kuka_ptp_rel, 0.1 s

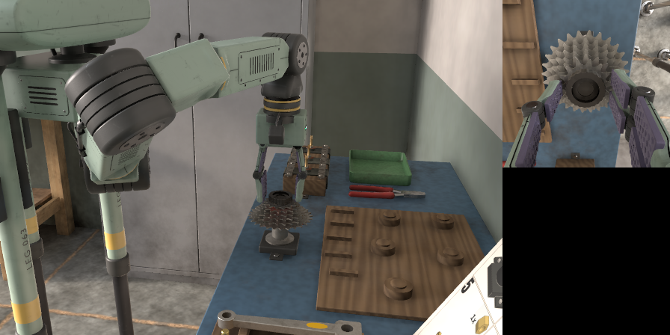R joints 59 116 -63 134 -53 89 161, 502 96 106, 0 0 -100, -99 -16 0, 54. Torso joints 572. Base. Camera 733 -738 459, -31 89 -34, 95 32 0

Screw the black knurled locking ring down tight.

PTP_REL {A1 -1.31, A2 -2.23, A3 0.71, A4 0.01, A5 -0.94, A6 2.15, A7 -9.47}
